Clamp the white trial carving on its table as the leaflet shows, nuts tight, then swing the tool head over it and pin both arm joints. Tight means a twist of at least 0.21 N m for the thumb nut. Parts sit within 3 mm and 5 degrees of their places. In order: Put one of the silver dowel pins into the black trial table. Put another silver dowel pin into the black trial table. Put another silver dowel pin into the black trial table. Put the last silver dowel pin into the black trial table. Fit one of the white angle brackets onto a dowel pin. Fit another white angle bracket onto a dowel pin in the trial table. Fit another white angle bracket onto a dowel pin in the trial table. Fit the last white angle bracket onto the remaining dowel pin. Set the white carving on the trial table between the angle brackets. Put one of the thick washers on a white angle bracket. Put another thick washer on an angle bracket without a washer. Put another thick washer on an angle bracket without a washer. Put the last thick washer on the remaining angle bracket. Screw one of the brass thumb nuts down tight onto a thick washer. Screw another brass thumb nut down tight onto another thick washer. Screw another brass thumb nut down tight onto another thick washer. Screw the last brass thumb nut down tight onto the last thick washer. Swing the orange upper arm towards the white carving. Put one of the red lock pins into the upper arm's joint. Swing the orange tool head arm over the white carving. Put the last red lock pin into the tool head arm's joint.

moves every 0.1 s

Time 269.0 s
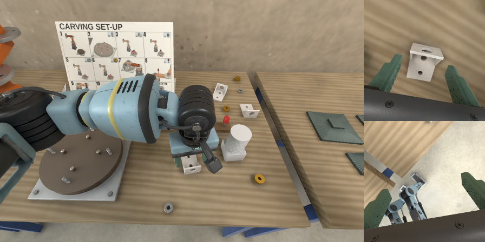C550 R618565258500600500582500443110e642540191 L505606298500600499402500482069e428552295 E500550

L500521500
L500519500
L500511500
hold
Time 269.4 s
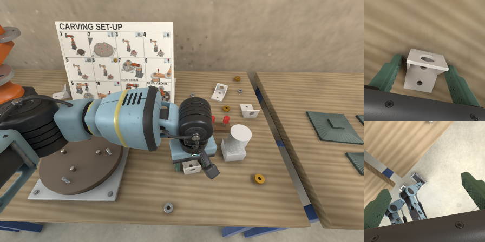C550 R618565258500600500582500443110e642540191 L505613298500600499402500482069e428556294 E500550

L500500500
hold
L500500500500499500460
L500500500500499500460
L500500500500500500460
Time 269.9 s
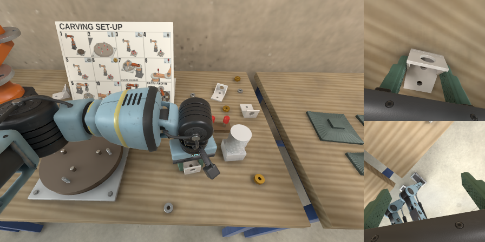C550 R618565258500600500582500443110e642540191 L505613298500600499402500481048e428556294 E500550

L500500500500501500460
L499498500500501500490
L494487500500504500490
L486473501500510500490
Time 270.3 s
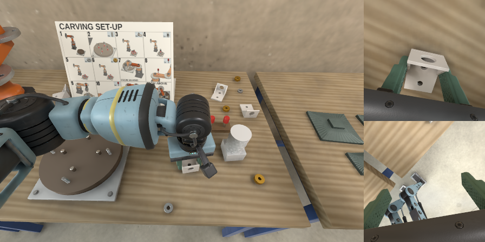C550 R618565258500600500582500443110e641540191 L503609298500600499401500486048e426555294 E500550

L472468503500521500500
L459471504500531500500
L452477504500537500500
L450482503500539500500
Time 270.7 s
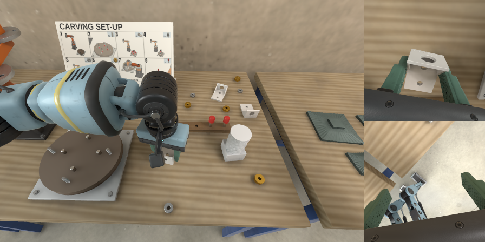C550 R618565258500600500582500443110e642540191 L485598300500600499406501534048e411547292 E500550

L448485504500540500500e451486482
L447487504500540500500e452487478
L447488504500540500500e455490475
L447489504500541501500e456492472
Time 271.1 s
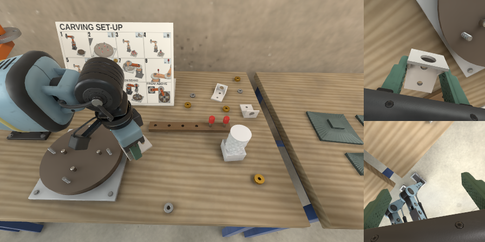C550 R618565258500600500582500443110e642540191 L462593302501600499442501582048e389542283 E500550

L447491504500542501500e460494470
R500500500 L448494504500541500500e464496468
L456502503500534500500e469499470
L467509502500525501500
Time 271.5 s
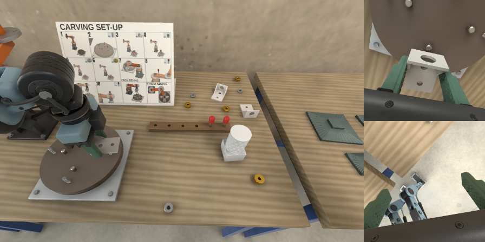C550 R618565258500600500582500443110e642540191 L441592303500600499494501600048e373540269 E500550

L482508502500515501500
L494503501
hold
hold
L501502500
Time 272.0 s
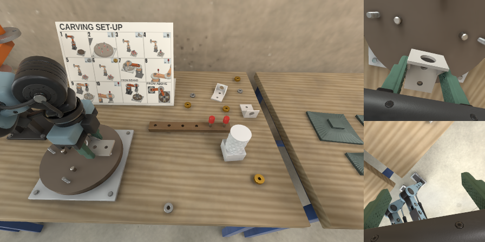C550 R618565258500600500582500443110e642540191 L438593303500600500503500600048e371541266 E500550

L501506500
L500510500
L500512500
L500513499
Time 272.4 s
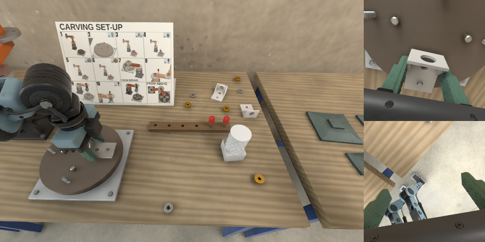C550 R618565258500600500582500443110e642540191 L438598303500600499503501600048e371543266 E500550

L500513500
L500508500
L500503500
hold
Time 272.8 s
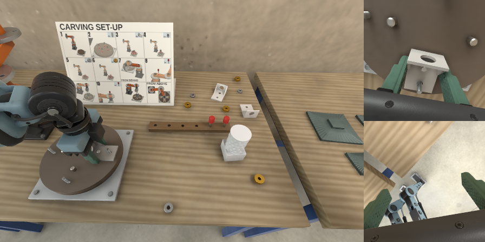C550 R618565258500600500582500443110e641540191 L438601303500600499502501600048e371545266 E500550

hold
L500502500500499500520
hold
hold
L500500500
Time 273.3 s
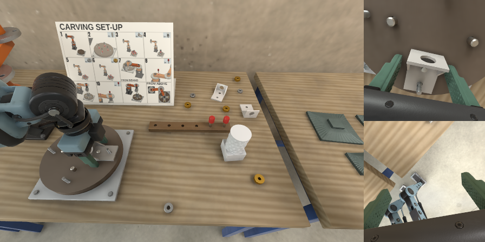C550 R618565258500600500582500443110e642540191 L438602303500600499502501600068e371545266 E500550

hold
hold
L500493500
L500482500
L498473499500500499500
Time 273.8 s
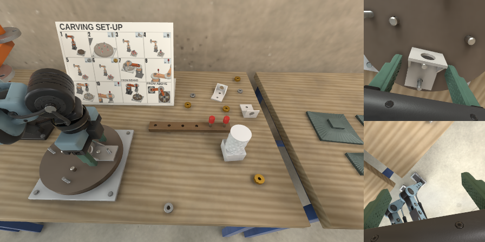C550 R618565258500600500582500443110e642540191 L438598303500600499502501600068e371544266 E500550

L495469498501499498500
L484473493501495496500
L467481488502490492500
L456489484503488488500
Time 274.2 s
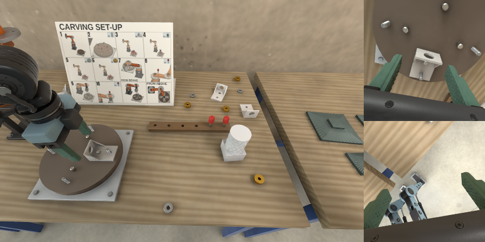C550 R618565258500600500582500443110e641540191 L430587300506600502494498600068e363540255 E500550

L453494482503487487500
L453498482503486487500
L453501483502487487500
L457504484501488488500
